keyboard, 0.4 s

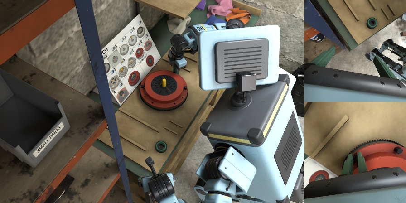R 132 1166 1015, 0 100 0, 47 0 -88, 14. L 11 1083 381, -9 88 47, 98 0 19, 110. Base. Camera 1237, 0 82 57, 100 0 0

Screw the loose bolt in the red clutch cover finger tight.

R> r1 z14
